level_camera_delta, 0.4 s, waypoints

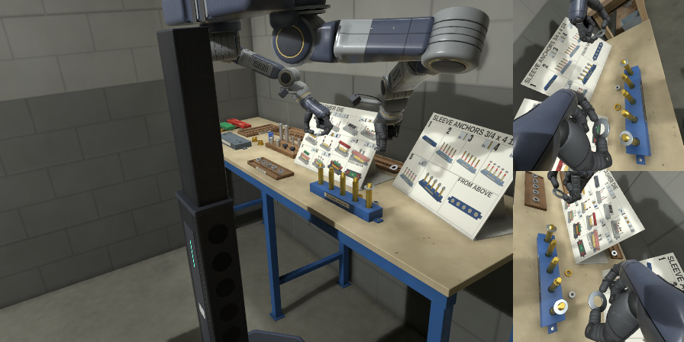R 345 367 1064, -3 100 0, 19 1 98, 16, tips 17 25 107, 17 67 107, 6 45 64, -10 42 58, -22 41 52. L 194 373 1291, 1 100 1, -84 0 54, 16, tips 17 -25 107, 17 -67 108, 6 -44 67, -10 -42 60, -22 -40 54. Base. Camera 595, -3 35 93, 100 8 0

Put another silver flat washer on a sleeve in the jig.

R454569548499500503485t500503498i501496499m500500500r500499500l501499501 L534572453500487499498t500499499i500504499m500499500r500500500l500500499 B500500500
